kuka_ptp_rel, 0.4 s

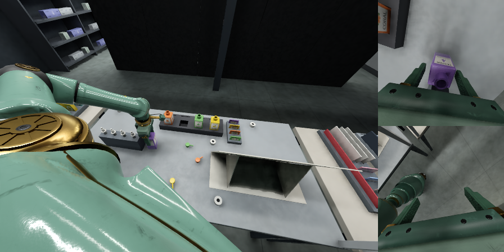R joints 109 13 67 106 23 131 8, 200 -583 439, 0 0 -100, 0 -100 0, 110. L joints 79 90 -113 113 91 -65 -5, 285 466 83, -1 0 -100, -78 -62 1, 72. Torso joints 400. Base. Head 39 49. Camera 106 50 635, 51 42 -75, 63 -77 0

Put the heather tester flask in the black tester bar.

L: PTP_REL {A1 -0.20, A2 -0.12, A3 -0.13, A4 -0.24, A5 -0.18, A6 0.40, A7 -0.16}
